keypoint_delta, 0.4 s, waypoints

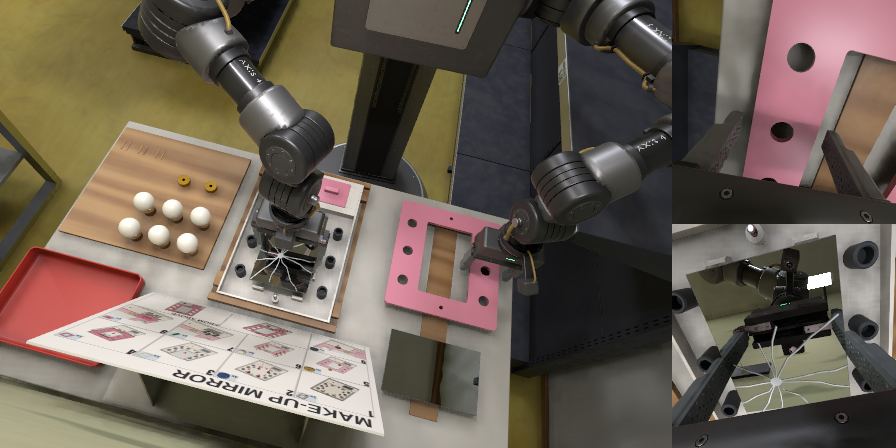R -17 718 334, 0 100 -1, 97 0 -24, 109. L 380 732 306, 0 100 0, -97 0 24, 78. Base. Camera 767, 9 88 47, 100 -10 0

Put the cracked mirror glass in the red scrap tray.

R501494500505500500493500500 L500497500 B500500500
